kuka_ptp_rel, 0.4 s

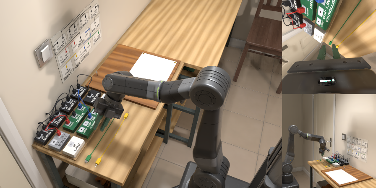R joints 3 18 84 35 66 42, 534 40 109, 26 51 -82, -76 -42 -50, 21. Torso joints 251. Base. Camera 99 615 1045, 27 -63 -72, -91 -40 1

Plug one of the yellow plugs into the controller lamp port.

PTP_REL {A1 -0.27, A2 1.50, A3 1.04, A4 5.86, A5 4.11, A6 10.77}
